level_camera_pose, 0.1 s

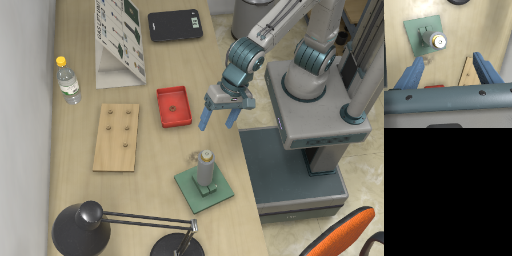R 86 997 671, -28 92 -28, -87 -36 -34, 77. Camera 1341, 2 83 55, 100 -2 0
R522749418472592472413464466077

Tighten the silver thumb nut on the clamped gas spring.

done
